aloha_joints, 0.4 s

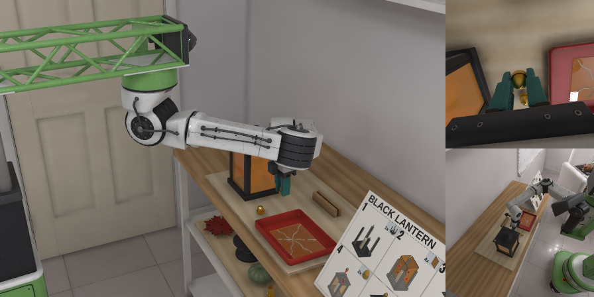R joints 47 85 -106 102 -102 73 59, 776 38 84, 8 1 -100, -1 -100 -1, 24. Torso joints 440. Base. Camera -63 -1166 949, 41 80 -44, 89 -46 -1
[0.816, 1.484, -1.845, 1.783, -1.785, 1.274, 1.027, 0.26, 0.440, 0.000, 0.000, 0.000]

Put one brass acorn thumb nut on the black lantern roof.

[0.897, 1.666, -1.712, 2.019, -1.836, 1.247, 0.968, 0.00, 0.440, 0.000, 0.000, 0.000]
